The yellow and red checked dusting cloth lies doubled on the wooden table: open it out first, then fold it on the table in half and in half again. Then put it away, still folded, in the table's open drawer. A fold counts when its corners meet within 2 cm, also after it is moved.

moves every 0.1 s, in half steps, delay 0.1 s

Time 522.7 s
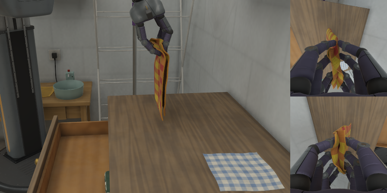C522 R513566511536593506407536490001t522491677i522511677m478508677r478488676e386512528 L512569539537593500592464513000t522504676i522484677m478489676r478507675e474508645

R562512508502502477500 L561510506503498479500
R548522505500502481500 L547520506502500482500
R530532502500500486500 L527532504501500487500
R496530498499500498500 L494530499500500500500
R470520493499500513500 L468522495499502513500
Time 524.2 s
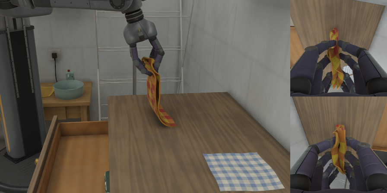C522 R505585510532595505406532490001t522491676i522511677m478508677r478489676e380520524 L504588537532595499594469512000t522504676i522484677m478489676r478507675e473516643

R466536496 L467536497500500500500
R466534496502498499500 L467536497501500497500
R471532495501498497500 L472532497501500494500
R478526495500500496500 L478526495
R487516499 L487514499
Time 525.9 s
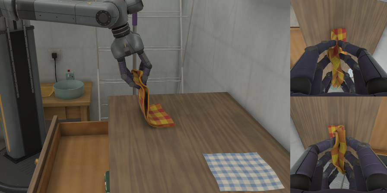C522 R496596508534594505407534489001t522491676i522511677m478508677r478489676e368527517 L494599536534594499594467511000t522504676i522484677m478489676r478507675e471521642

R461540494502496484500 L461538494504498483500
R457544492502496482500 L455542493504498483500
R455548493502496482500 L453544494502496482500
R456546495502494482500 L455544496504496481500
R456546495502494482500 L455544496505498482500
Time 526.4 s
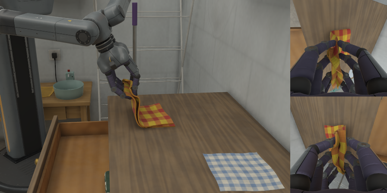C522 R486606507546588508413547487001t522491677i522511677m478508677r478489676e351537511 L485609535547588501588453513000t522504676i522484677m478489676r478507675e467524636

R455548493504496483500 L455542496504498483500
R455548493504496483500 L453542494504498483500
R455548496504496483500 L455542496505498482500i500550467
R456546495504498483500 L456542495504498483500
R456546495504498483500 L456542495505498485500
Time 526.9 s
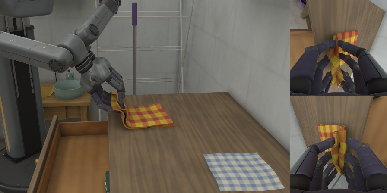C522 R475619506559580512422560485001t522491677i522511677m478508677r478489676e332545510 L473621533561579506578439512000t522504676i522484676m478489676r478507675e458529625

R456546495502498484500 L455542496506498487500
R459546496500498486500 L456538495504498488500
R466536496501498487500 L466532496502500489500
R476528499502498492500 L475524497502500492500
R487514499 L487512499
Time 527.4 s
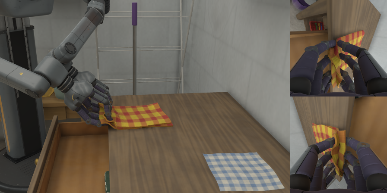C522 R464631505569571515431571485001t522491677i522511677m478508677r478489676e319553514 L462631532570571510570430511000t522504676i522485676m478489676r478508675e445536616

L496504500
hold
R501500502502500499500
hold
hold
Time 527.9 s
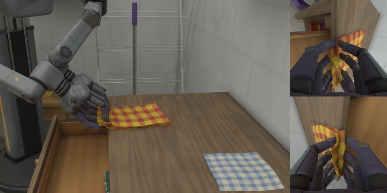C522 R462632504570570516432572485001t522491677i522511677m478508677r478489676e317554515 L460633532571570510569428511000t522504676i522485676m478489676r478508675e443537615

R500500500
hold
R501500502500506500500t500532480i500454469m500456469r500544471 L501502502500502500500t500470480i500546471m500545470r500458471
R501500502500516500500t500513491i500476486m500479486r500522487 L499504503502506499500t500491491i500525486m500522486r500481487
R503498501500518500500t500486498i500509497m500512497r500491498 L499506503503506501500t500518499i500494498m500491498r500513499
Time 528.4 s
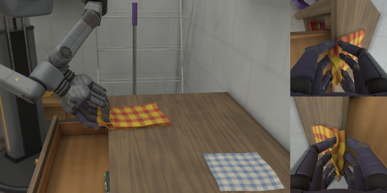C522 R462633504571570513432572488001t522491677i522511677m478508677r478488676e317554515 L460633532571570509569428510001t522505676i522485676m478489676r478508676e444537615

R501500502t500475499i500524499m500526499r500477500 L500504500t500529500i500480500m500477500r500526500
Rt500474500i500528500m500528500r500473501 L499502498t500530501i500475501m500474501r500529502
R498504501t500484501i500520501r500480502 L497502499t500517501i500482502r500521502
Rt500496501i500507501m500507501r500493501 L497502499t500504500i500494500m500493500r500507500
R498502501 L497502499
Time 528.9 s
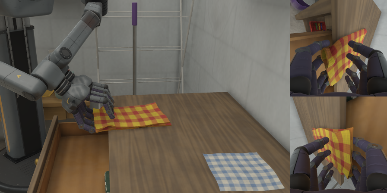C522 R462633504571570509431572492054t522463675i522536675m478536675r478464676e316552514 L460634532571570509569428508053t522537676i522464676m478464676r478536676e444537615

R500502500t500502500i500499500r500502500 L498502501t500498500m500502500r500498500
R500504500500502500500 L498502501
R498502501m500499500 L498502501
R498502501 L497502499
R497502499 L497502499
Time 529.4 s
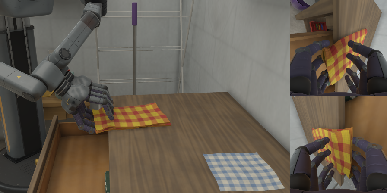C522 R462634504571569508431572493051t522465676i522535676m478535676r478465676e316553514 L459635532571570509569428508051t522535676i522465676m478465676r478535676e443538615

L497502499
R499502498 L497504499
R498504501 L496504500
R490504499 L487502499
R475500497 L472500497
